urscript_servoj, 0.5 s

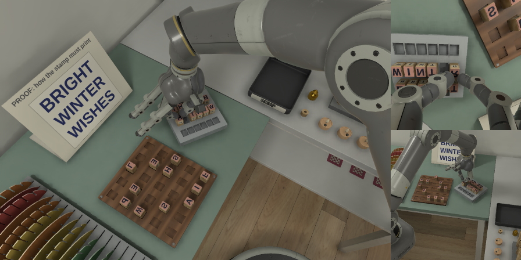R joints -1 47 4 84 -13 58 -98, 696 54 70, 1 7 -100, 10 99 7, 4, tips 0 -15 176, 30 125 157, 0 12 178, -30 122 160. Torso joints 755. Camera 310 263 749, 40 -28 -87, -51 -86 5
servoj([-0.0092, 0.8118, 0.0647, 1.4582, -0.2350, 1.0048, -1.7103])
rq_move(248)
set_thumb([0.000, -0.015, 0.176])
set_index([0.030, 0.125, 0.157])
set_middle([0.000, 0.012, 0.178])
set_ring([-0.030, 0.122, 0.160])
set_torso([0.755])

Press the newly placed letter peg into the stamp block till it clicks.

servoj([-0.0090, 0.8189, 0.0652, 1.4581, -0.2332, 0.9963, -1.7077])
rq_move(255)
set_thumb([0.000, 0.010, 0.165])
set_index([0.030, 0.117, 0.163])
set_middle([0.000, -0.023, 0.160])
set_ring([-0.030, 0.118, 0.163])
